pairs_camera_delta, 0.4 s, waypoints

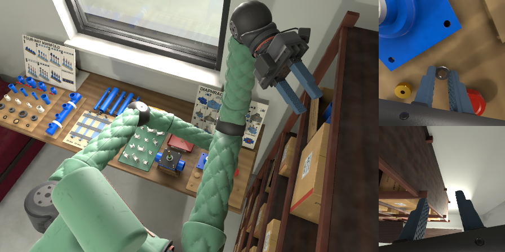R 215 -48 501, 41 83 -38, 20 -49 -85, 40. L 196 246 1588, 0 55 84, 91 -34 22, 20. Base. Camera 1482, 1 -55 -84

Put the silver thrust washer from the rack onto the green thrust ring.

R: position x=-2 y=-1 z=+0 rotation rx=+0.0 ry=+0.1 rz=+0.0 | L: position x=-113 y=-64 z=-81 grip=-6
